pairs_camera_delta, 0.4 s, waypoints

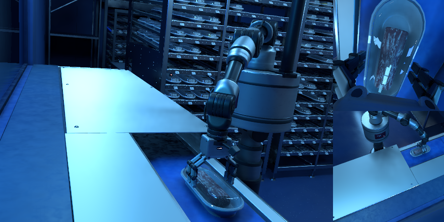R 141 232 1060, -9 97 24, -94 -1 -34, 120. Camera 1285, 10 -97 -24

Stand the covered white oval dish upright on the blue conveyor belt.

position x=+3 y=-36 z=-7 rotation rx=-0.1 ry=-0.1 rz=-0.1
